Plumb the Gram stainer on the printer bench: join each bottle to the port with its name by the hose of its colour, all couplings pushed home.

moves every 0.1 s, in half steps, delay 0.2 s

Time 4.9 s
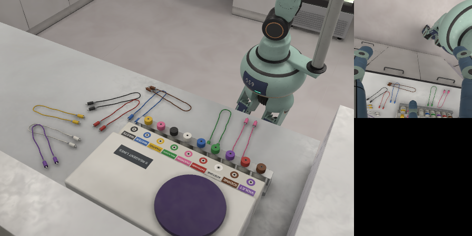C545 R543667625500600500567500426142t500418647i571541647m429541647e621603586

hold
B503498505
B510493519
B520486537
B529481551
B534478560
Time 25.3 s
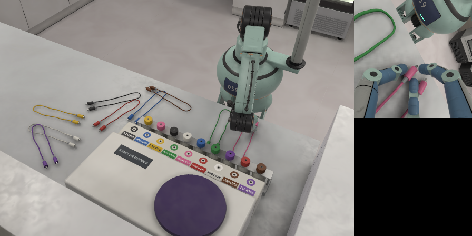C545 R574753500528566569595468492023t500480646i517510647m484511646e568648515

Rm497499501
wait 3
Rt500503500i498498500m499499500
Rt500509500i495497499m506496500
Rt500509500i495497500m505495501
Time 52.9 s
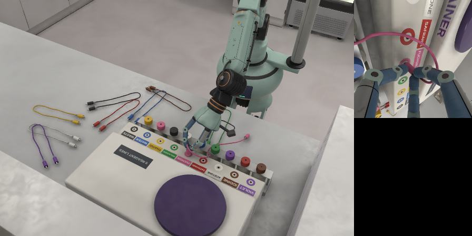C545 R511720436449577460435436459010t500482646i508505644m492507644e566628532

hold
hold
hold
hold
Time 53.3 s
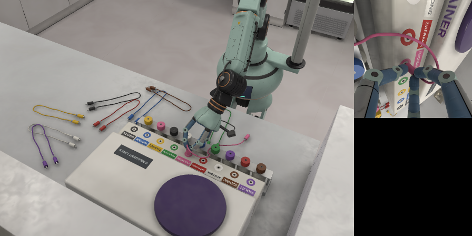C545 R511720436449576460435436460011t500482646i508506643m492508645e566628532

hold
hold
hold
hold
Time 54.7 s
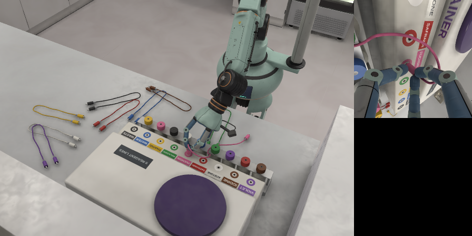C545 R512720436449577460435436460011t500482646i509506644m492508645e566628532

hold
hold
hold
hold
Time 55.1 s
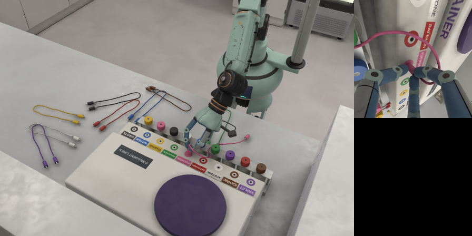C545 R512721437449577461435436459010t500482646i509505643m492507645e566628532

hold
R499506499
R499502499
R499498499
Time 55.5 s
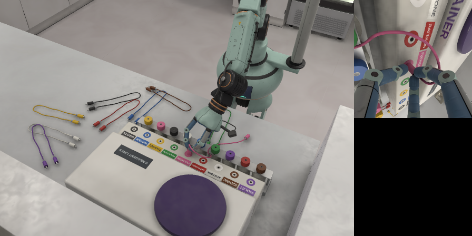C545 R512721437449577461435436459010t500482646i509505643m492507645e566628532

R500494500i493497497
R500492500m510496495
R500492500m509498496
Rm507500497
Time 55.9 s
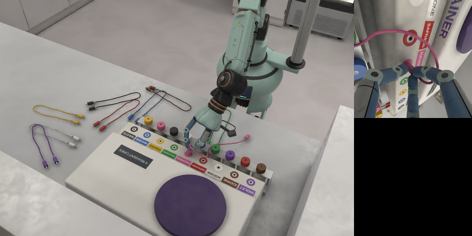C545 R512720436450577461434437459008t500482646i509502643m492504644e566628532

Ri493499497
hold
hold
R509484506t500498500i511510503m487509503
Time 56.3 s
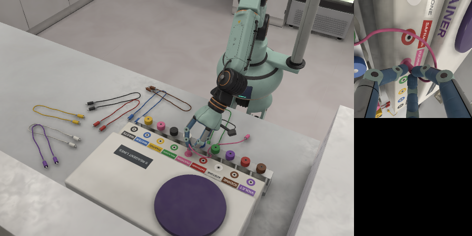C545 R512719436450577461434437459006t500482646i508501643m493502644e566628533

R516466512501500499500i513512504m485511503
R530448521506498494500i513511504
R540442528513494490500i504503501m495502501
R547444532518492487500i499499500m501499500
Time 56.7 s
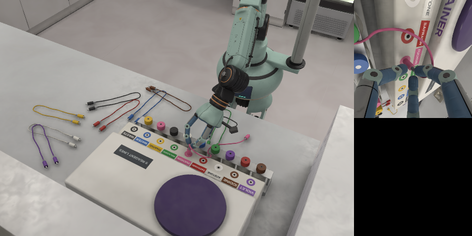C545 R514715437450577461434437459018t500480646i514508645m486508646e567625535

R551452536522492483500
R553462537525492480500
R551472536527490478500m501499500
R547482532527490478500
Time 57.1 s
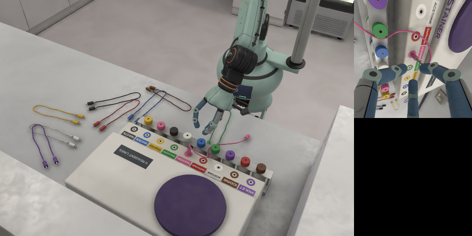C545 R524704445459586469431449449026t500480646i518511647m482511647e571619542

R544488529527490478500
R541492526528490480500
R543496525528490480500
R540502525525490480500
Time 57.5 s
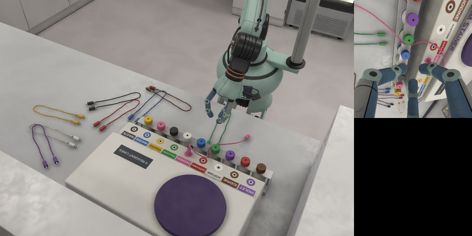C545 R535699452475595483430470436024t500480646i517510647m483510647e572617544

R539508526525490480500
R539514526527490478500
R539520523527490478500
R537526522527490481500
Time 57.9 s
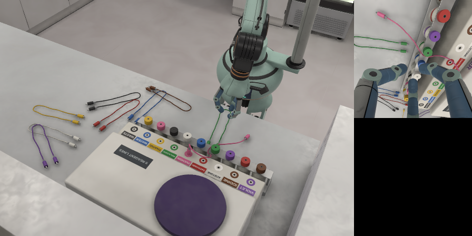C545 R544699459490599501432494427024t500480646i517510647m483510647e572620541

R534530522527490481500
R534536522525490480500
R533540521525490480500
R534544519525490480500
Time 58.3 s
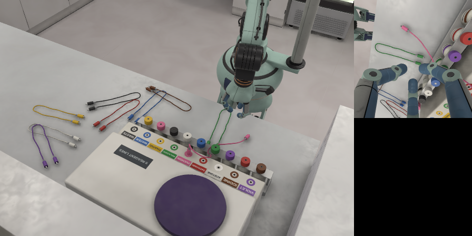C545 R553704464504598520439518423024t500480646i517510647m483510647e571625534

R531548519525490480500
R531552519525490480500
R531558519525492480500
R530566518527492481500
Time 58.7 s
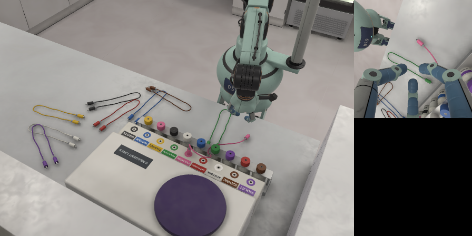C545 R561714469516591539450541424024t500480646i517510647m483510647e570632526

R529572517524490481500
R524576515522490483500
R520578514520492486500
R514578511515494487500
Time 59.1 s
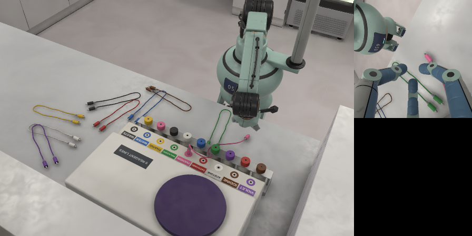C545 R568727474525579557463562431024t500480646i517510647m483510647e569645517

R509574508511496491500
R503556503507498496500
R501536499503498497500
R500518500
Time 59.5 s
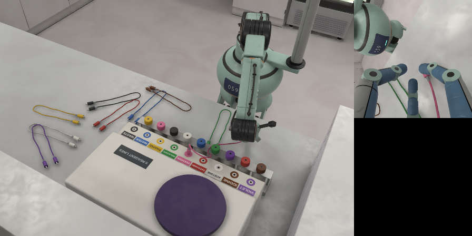C545 R571744477528568567472573438024t500480646i517510647m483510647e568659509

R500506500500500500500
R500498500
hold
hold
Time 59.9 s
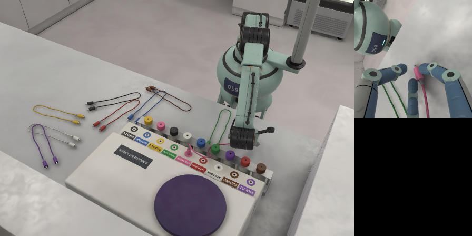C545 R571749477529567569474574439024t500480646i517510647m483510647e568663507

hold
R499500501499504501500
R499500501496510501500
R497502503492516503500
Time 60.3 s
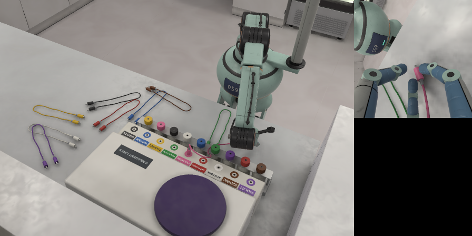C545 R571749477529567568473574439024t500480646i517510647m483510647e568663507

R496504501489524506500
R494506503487526507500
R496508504489520506500
R497508503493516504500
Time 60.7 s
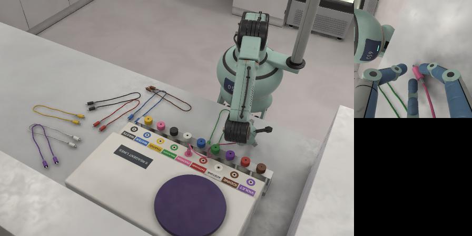C545 R571750477536572559462569439024t500480646i517510647m483510647e566658510

R499510501497510503500
R499510501497506503500
R501508501
R501504501
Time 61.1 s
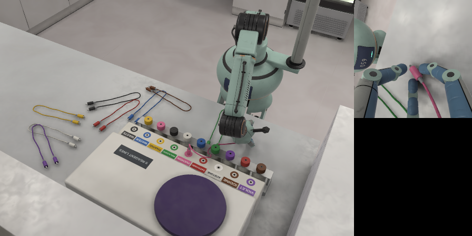C545 R570752477539576552454565440024t500480646i517510647m483510647e564654513

hold
hold
Rt500501500i501501500m510494499
Ri499500500m518490489
Ri485492494m518490489
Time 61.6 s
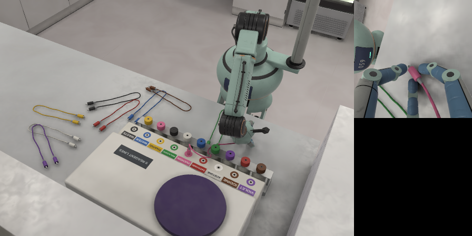C545 R570753477539576551453564440024t500480646i517510647m483510647e564653513

Rm518490488
Rm517493486
Rm520498486
Rm516503489
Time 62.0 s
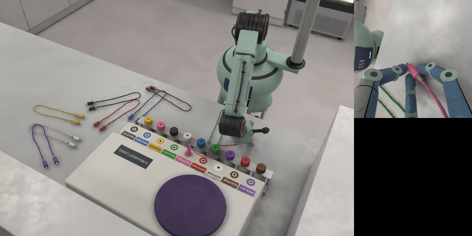C545 R570753478539576551453564440013t500481646i516507647m495497639e564653513

Rm508501494
Rm503500498
hold
Ri498498499
